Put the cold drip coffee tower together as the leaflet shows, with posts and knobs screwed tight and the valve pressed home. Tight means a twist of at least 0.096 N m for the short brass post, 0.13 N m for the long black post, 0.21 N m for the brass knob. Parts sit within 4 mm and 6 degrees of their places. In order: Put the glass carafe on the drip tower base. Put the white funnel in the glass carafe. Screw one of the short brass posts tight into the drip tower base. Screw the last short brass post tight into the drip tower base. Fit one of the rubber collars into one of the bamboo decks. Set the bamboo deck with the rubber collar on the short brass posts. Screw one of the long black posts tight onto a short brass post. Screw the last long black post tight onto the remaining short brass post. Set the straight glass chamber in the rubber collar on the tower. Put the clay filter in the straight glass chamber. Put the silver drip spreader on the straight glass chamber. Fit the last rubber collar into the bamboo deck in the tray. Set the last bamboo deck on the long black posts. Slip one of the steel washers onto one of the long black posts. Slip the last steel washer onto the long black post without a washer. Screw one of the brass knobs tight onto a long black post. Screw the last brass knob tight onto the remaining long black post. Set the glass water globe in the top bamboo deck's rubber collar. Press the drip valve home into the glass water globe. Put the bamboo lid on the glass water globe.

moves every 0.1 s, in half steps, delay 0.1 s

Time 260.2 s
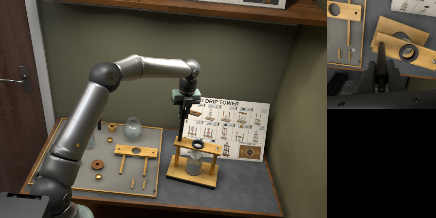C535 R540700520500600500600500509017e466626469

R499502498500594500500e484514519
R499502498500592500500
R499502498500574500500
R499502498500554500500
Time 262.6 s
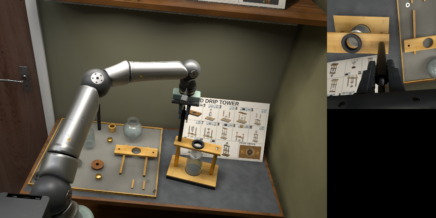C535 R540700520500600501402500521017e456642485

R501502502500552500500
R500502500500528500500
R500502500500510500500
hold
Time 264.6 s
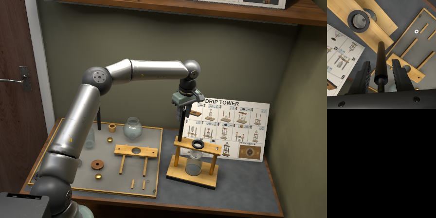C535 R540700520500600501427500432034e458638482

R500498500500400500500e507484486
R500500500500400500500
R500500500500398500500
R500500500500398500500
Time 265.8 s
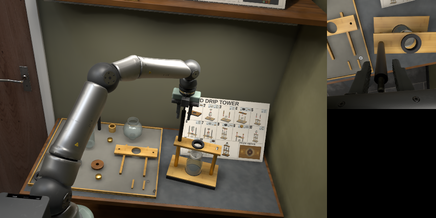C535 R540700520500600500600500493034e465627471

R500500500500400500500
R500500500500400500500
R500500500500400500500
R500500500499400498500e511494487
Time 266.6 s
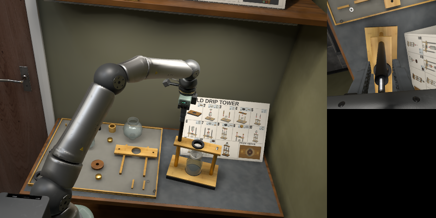C535 R540700520501600500510500599034e472624463

R501502502500420500500
R500500500500442500500e505498497
R499500498500470500500
R498500501
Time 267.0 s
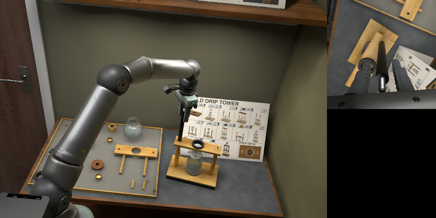C535 R540700520501600500458500591034e474623460

hold
hold
R500500500500500500466
hold
hold
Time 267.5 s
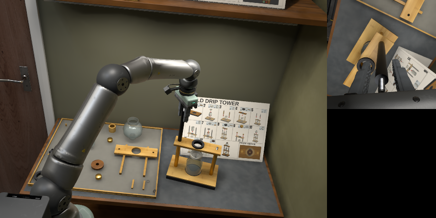C535 R540700520501600500457500590027e474623460

hold
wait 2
R500500500500522500500
R500500500500544500500
R500500500500566500500
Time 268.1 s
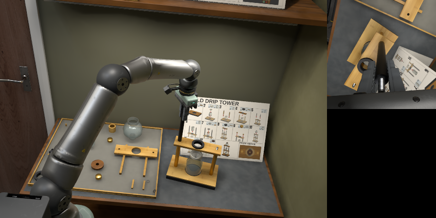C535 R540700520501600500463500593017e474623461

R500500500500584500500
R500500500500594500500
R500500500500594500500
R500500500500594500500e482508519
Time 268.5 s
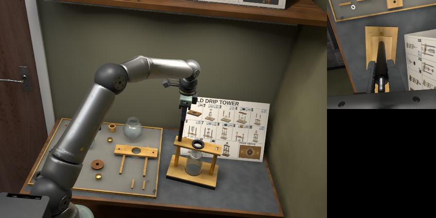C535 R540700520501600500512500599017e472623463

R500500500500594500500
R500500500500594500500
R500500500500594500500
R500500500500594500500
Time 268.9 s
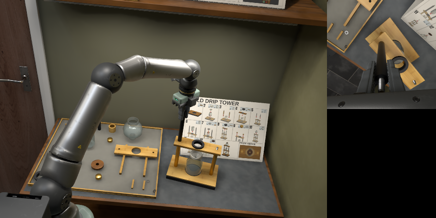C535 R540700520500600500581500559017e469625467

R500500500502594499500e484510519
R500500500502594499500
R500500500500596500500
R500502500500596500500
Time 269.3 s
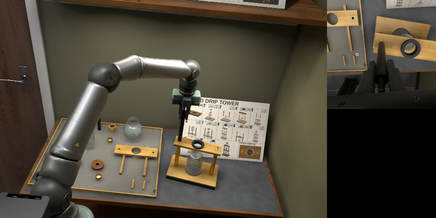C535 R540700520500600500600500491017e465627470

R500502500500590500500
R500502500500574500500
R500502500500554500500e489510513
R500502500500528500500
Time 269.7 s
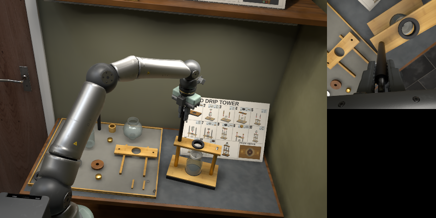C535 R540700520500600500573500431017e463630473

hold
hold
R500500500500520500500
R500500500500544500500
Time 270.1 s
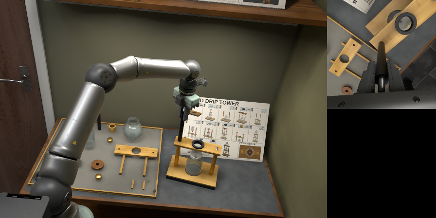C535 R540700520500600500564500423017e463630474

R500500500500566500500
R500500500500584500500
R500500500500592500500
R500500500500594500500e487518520
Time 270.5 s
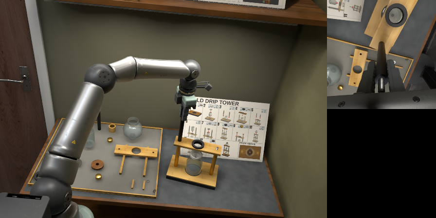C535 R540700520500600500521500402017e461632476

R500500500500594500500
R500502500500594500500
R500502500500594500500
R500502500500594500500e490522517
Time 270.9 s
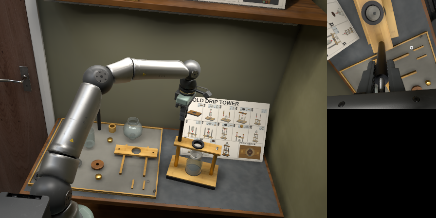C535 R540700520500600500459500409017e459636480

R500502500500596500500
R500502500500596500500
R500502500500594500500
R500502500500594500500
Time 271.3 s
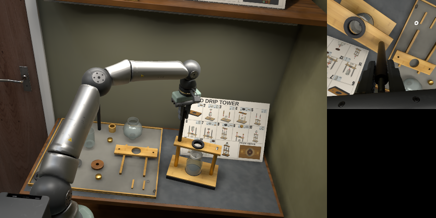C535 R540700520500600501405500468017e457640483

R500502500500594500500e493524514
R500500500500592500500
R500500500500574500500
R500500500500554500500
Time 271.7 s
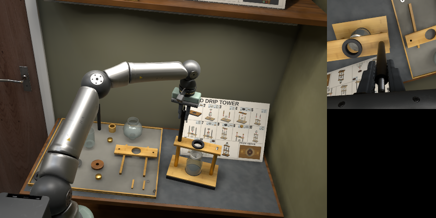C535 R540700520500600501407500537017e456644486

R500500500500528500500
R500500500500508500500
hold
hold
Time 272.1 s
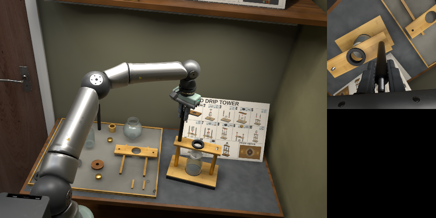C535 R540700520501600501419500559017e456645486

R500500500500500500517
hold
hold
hold
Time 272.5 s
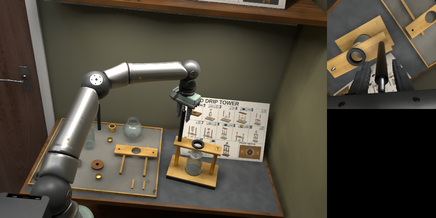C535 R540700520501600501420500559034e456645486

R500500500500496500500
R500500500500478500500
R500500500500456500500e500496500
R500500500500430500500
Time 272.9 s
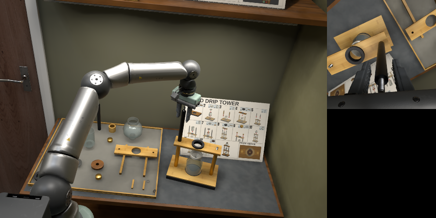C535 R540700520500600501413500549034e456644486

R500502500500410500500
R500500500500402500500
R500498500500400500500e505484488
R500498500500398500500
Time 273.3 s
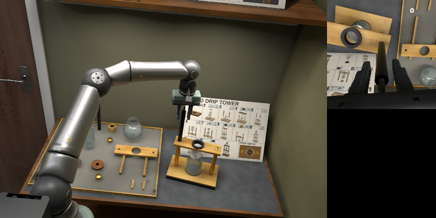C535 R540700520500600501401500484034e457641484

R500500500499398498500
R500500500499400498500
R500500500500400500500e509484485
R500500500500400500500
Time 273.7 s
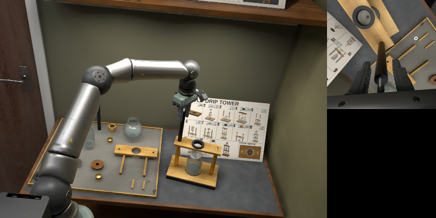C535 R540700520500600501441501419034e458637481

R500500500500400500500
R500500500500398500500
R500500500498398501500e509486487
R500500500500400500500
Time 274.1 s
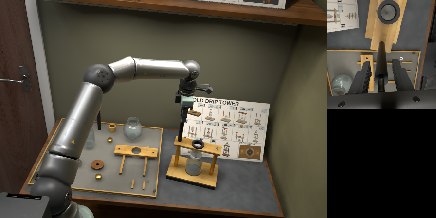C535 R540701520500600501514501401034e460633477

R500500500500400500500
R501500498499400498500
R500498500499398498500e511490485
R498500501500398500500
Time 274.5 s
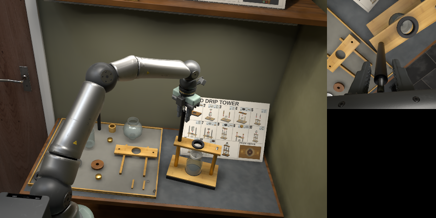C535 R540700520500600500579500439034e463629473

R500500500500400500500
R502500499500400500500
R500500500500400500500
R500500500500400500500e511492487
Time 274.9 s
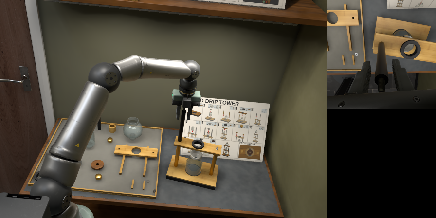C535 R540700520500600500599500512034e466627469

R500500500499400498500
R499500502499398498500
R500498500500398500500
R500500500500400500500
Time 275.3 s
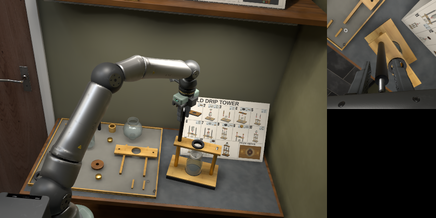C535 R539700520501600500563500578034e469625466

R500500500500400500500
R500500500500400500500e512496489
R502500499500404500500
R500500500500420500500
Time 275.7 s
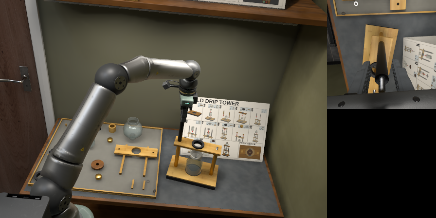C535 R540700520500600500501500600034e472623462

R500500500500444500500
R500500500500470500500
hold
hold
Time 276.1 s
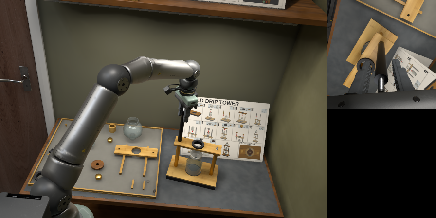C535 R540700520500600500457500590034e475623460

hold
R498500501500500500466
hold
R500500500
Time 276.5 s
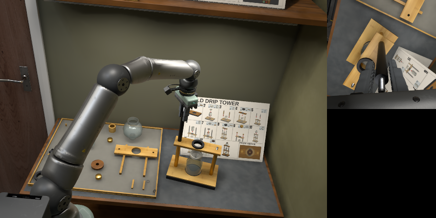C535 R540700520500600500457500590017e474623460

hold
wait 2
R500500500500520500500
R500500500500544500500
R500500500500568500500
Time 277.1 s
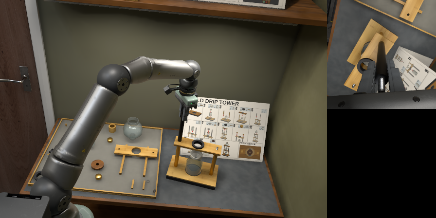C535 R540700520500600500462500593017e474623461

R500500500500586500500
R498500501500592500500
R500502500500594500500e480506520
R500502500500594500500
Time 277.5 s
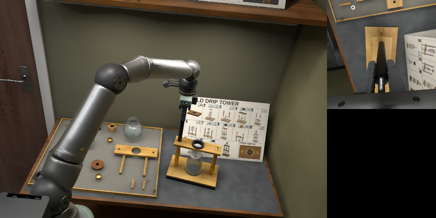C535 R540700520501600500522500598017e472623463

R500502500500594500500
R500502500500594500500
R500502500500594500500
R500502500500594500500
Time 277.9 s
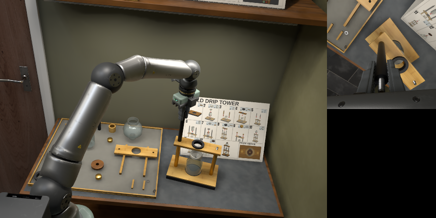C535 R540700520500600500581500559017e469625467

R500502500500594500500e482512519
R500502500500596500500
R500500500500596500500
R500502500500594500500
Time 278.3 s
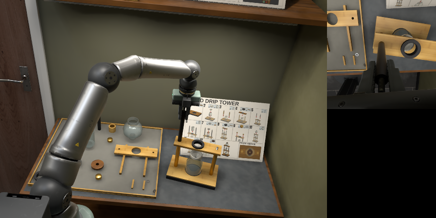C535 R540700520500600500600500490017e465627471

R500502500500590500500
R500500500500574500500e488514516
R500500500500554500500
R500500500500528500500
